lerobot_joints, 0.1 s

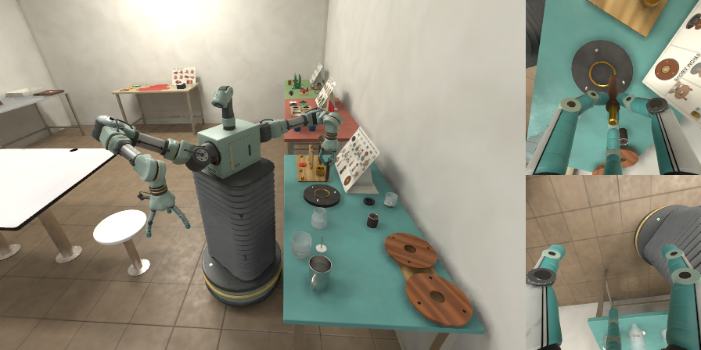R joints 39 133 -48 137 -90 79 80, 172 -471 219, 0 0 -100, 0 100 0, 142, tips 0 -82 147, 71 41 147, -71 41 147. L joints 100 72 -85 119 -125 127 99, 385 377 209, 0 1 -100, -11 99 1, 13, tips 0 14 145, 13 -8 145, -13 -7 145. Torso joints 255. Base. Camera 981 -751 867, -61 62 -50, 73 68 -4
{"right_j1.pos": 38.5, "right_j2.pos": 133.0, "right_j3.pos": -47.6, "right_j4.pos": 137.4, "right_j5.pos": -89.5, "right_j6.pos": 79.0, "right_j7.pos": 80.1, "right_grip.pos": 100, "right_thumb_x.pos": 0.0, "right_thumb_y.pos": -81.8, "right_thumb_z.pos": 146.7, "right_index_x.pos": 70.7, "right_index_y.pos": 40.8, "right_index_z.pos": 146.7, "right_middle_x.pos": -70.7, "right_middle_y.pos": 40.8, "right_middle_z.pos": 146.7, "left_j1.pos": 100.0, "left_j2.pos": 72.3, "left_j3.pos": -84.9, "left_j4.pos": 118.6, "left_j5.pos": -125.4, "left_j6.pos": 126.7, "left_j7.pos": 98.6, "left_grip.pos": 9, "left_thumb_x.pos": 0.0, "left_thumb_y.pos": 13.9, "left_thumb_z.pos": 145.1, "left_index_x.pos": 13.0, "left_index_y.pos": -7.9, "left_index_z.pos": 144.9, "left_middle_x.pos": -12.8, "left_middle_y.pos": -7.4, "left_middle_z.pos": 144.7, "t1.pos": 254.9, "forward.pos": 0.0, "left.pos": 0.0, "turn_left.pos": 0.0}

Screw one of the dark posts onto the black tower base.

{"right_j1.pos": 38.6, "right_j2.pos": 133.0, "right_j3.pos": -47.6, "right_j4.pos": 137.4, "right_j5.pos": -89.5, "right_j6.pos": 79.0, "right_j7.pos": 80.1, "right_grip.pos": 100, "right_thumb_x.pos": 0.0, "right_thumb_y.pos": -81.8, "right_thumb_z.pos": 146.7, "right_index_x.pos": 70.7, "right_index_y.pos": 40.8, "right_index_z.pos": 146.8, "right_middle_x.pos": -70.7, "right_middle_y.pos": 40.8, "right_middle_z.pos": 146.7, "left_j1.pos": 94.7, "left_j2.pos": 63.8, "left_j3.pos": -80.6, "left_j4.pos": 122.3, "left_j5.pos": -124.8, "left_j6.pos": 124.7, "left_j7.pos": 119.9, "left_grip.pos": 0, "left_thumb_x.pos": 0.0, "left_thumb_y.pos": -6.5, "left_thumb_z.pos": 133.6, "left_index_x.pos": -13.5, "left_index_y.pos": 7.2, "left_index_z.pos": 126.0, "left_middle_x.pos": 12.5, "left_middle_y.pos": 7.9, "left_middle_z.pos": 126.4, "t1.pos": 254.9, "forward.pos": 0.0, "left.pos": 0.0, "turn_left.pos": 0.0}
